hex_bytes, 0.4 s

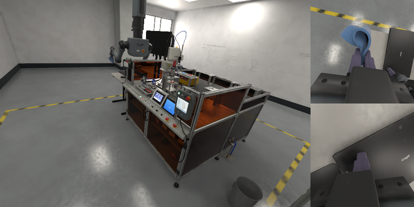R -575 738 2807, -32 93 20, -34 -31 89, 0. L -844 430 2761, -25 90 36, 82 0 57, 11. Base. Camera 777, 4 44 89, 99 -10 0

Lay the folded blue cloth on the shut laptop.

6A49BA461800800800FFF697C318CF62A892573ED6800800800
